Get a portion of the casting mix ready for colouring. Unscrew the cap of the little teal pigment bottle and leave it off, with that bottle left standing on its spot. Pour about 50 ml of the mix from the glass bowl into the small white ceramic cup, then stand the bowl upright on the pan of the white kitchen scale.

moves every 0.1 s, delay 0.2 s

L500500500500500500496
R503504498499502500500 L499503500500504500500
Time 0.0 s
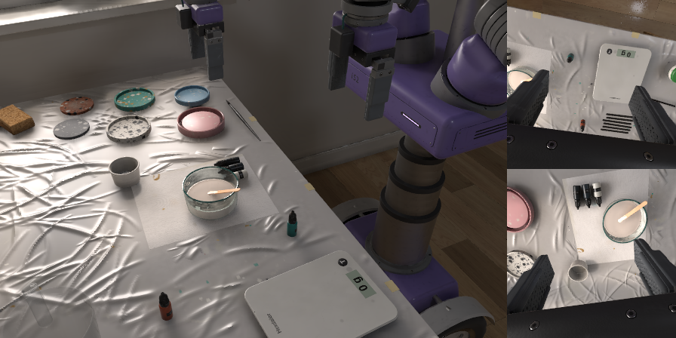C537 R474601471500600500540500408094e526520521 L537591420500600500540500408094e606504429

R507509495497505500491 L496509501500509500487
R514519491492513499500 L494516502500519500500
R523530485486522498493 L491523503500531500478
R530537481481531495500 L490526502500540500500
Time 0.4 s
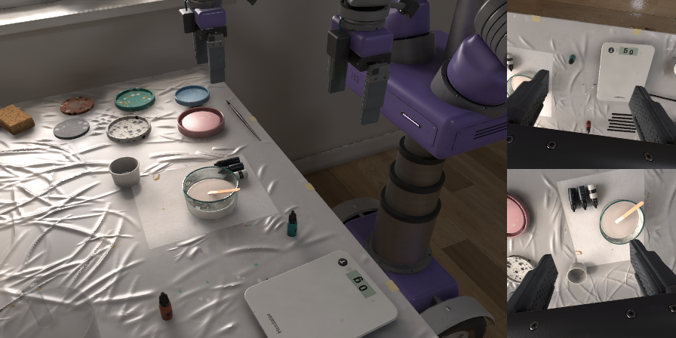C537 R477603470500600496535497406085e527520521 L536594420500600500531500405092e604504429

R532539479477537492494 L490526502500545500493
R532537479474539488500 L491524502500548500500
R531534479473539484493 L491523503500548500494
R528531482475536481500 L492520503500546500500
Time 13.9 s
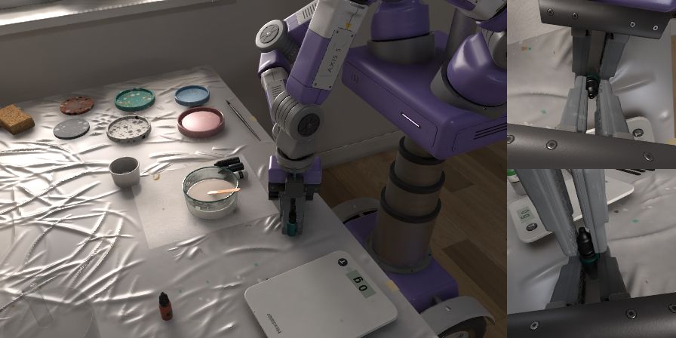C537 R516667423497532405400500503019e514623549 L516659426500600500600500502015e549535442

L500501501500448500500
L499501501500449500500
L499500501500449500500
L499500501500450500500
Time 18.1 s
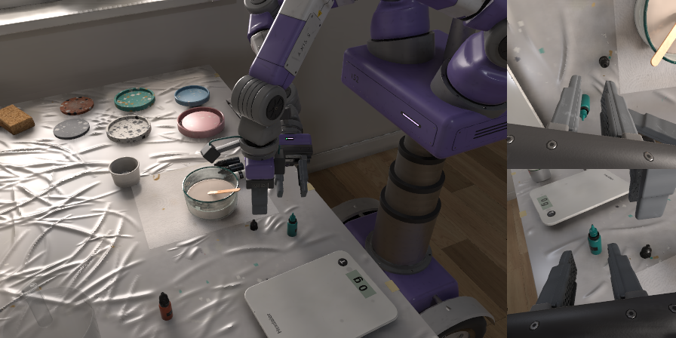C537 R516655441505543410401494492038e506602561 L500651423500600500498500600026e542543462

R456481516518478508500e503419459 L523486452
R451488513517478507487 L524485450
R452496510514481505500 L524485450
R460505510510486504500 L525485451
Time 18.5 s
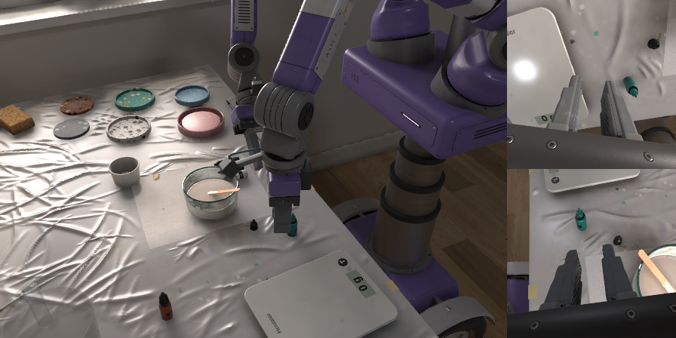C537 R501646450523567429409489460025e502561550 L510644403500600500498500600026e546538450

R474510507505492502500 L524483450
R486509503502497501500 L523482449
R494505501 L523483449
L523484449
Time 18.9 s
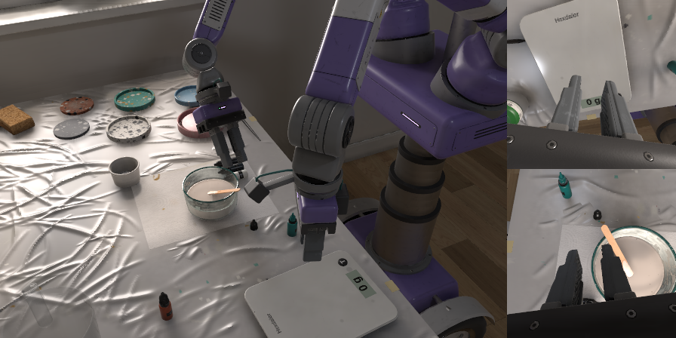C537 R487648454531576443418491443025e502558537 L521637381500600500498500600026e551535436

L523484450
L523485452
L522486455
L520487461
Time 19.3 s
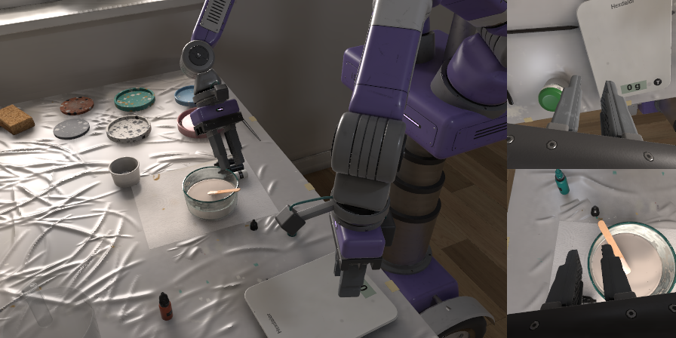C537 R486649454531576443418491443025e502559537 L531629359500600500498500600026e557537422

L515491472
L509496484
L504499494
hold
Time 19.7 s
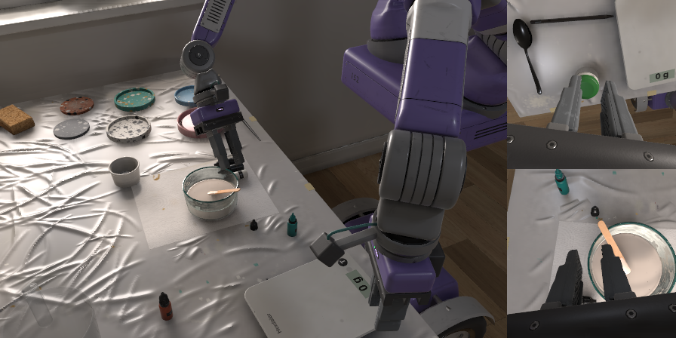C537 R486649454531576443418491443025e502559537 L538625344500600500498500600026e562541411

hold
R501505499
R501512498
R501521498
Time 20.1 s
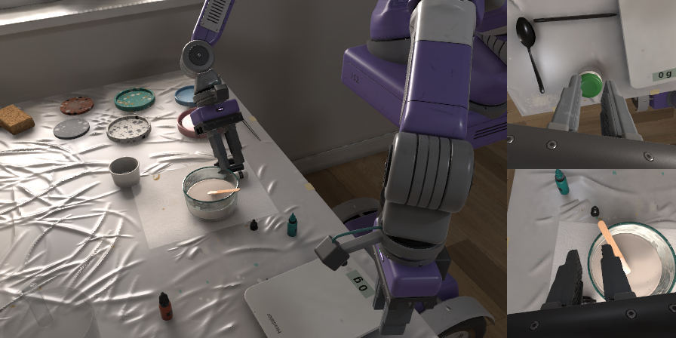C537 R486649454531576443418491443025e502559537 L539624343500600500498500600026e563542410

R501526499
R500522500
R500514500
hold
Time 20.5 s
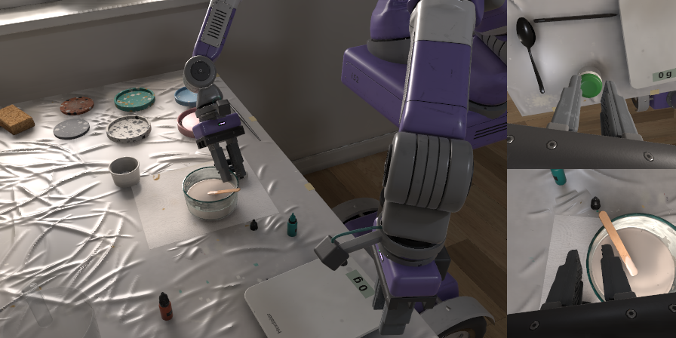C537 R487658453531576443418491443025e501565535 L539624343500600500498500600026e563542410

hold
R500500500500500500475
hold
hold
hold
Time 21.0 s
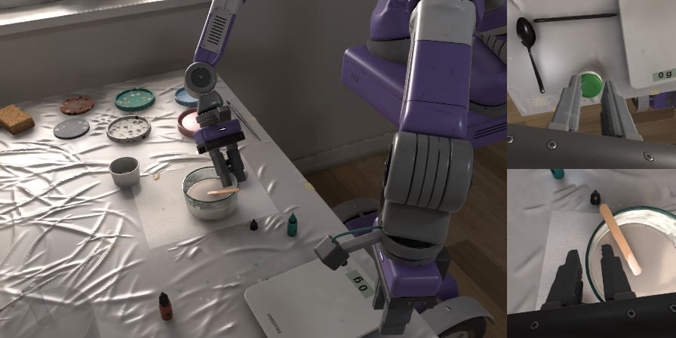C537 R487661453531576443418491443025e500568534 L539624343500600500498500600026e563542410

hold
hold
R500499500
R500495500
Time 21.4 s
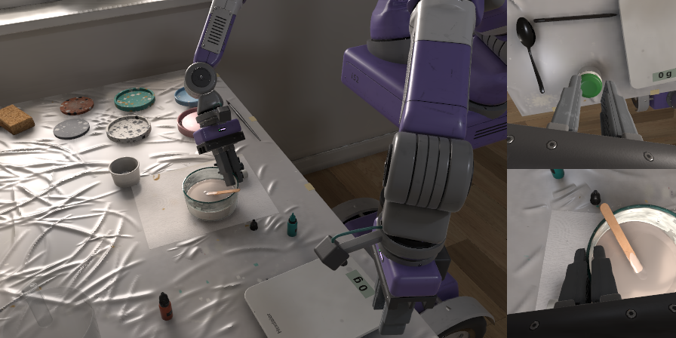C537 R487661453531576443418491443008e500568534 L539624343500600500498500600026e563542410

R500489501
R499480500
R499473500499500502500
R499468500498500502500
